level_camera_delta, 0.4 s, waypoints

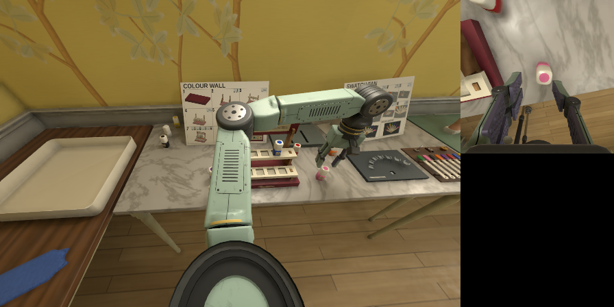R 369 439 386, 0 100 0, 98 0 -18, 45. Base. Camera 547, 0 72 70, 100 0 0

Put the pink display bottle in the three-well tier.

R516506503500512499500 B500500500
